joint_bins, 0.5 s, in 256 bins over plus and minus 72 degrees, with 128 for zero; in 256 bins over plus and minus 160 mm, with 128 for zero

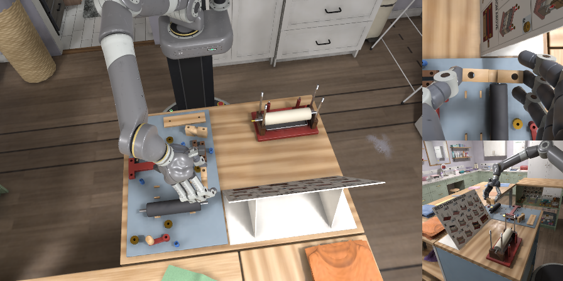R joints 37 53 42 73 -23 75 -24, 723 -12 172, 4 50 -86, 100 -7 1, 80, tips 0 -53 176, 30 43 178, 0 51 179, -30 43 178. Torso joints 806. Base. Camera 1158 -5 1055, -54 4 -84, 13 99 -4

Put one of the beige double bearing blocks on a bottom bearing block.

133 104 140 165 143 108 145 109 128 128 128 128 128 128 128 128 128 128 128 128 128 128 128 128
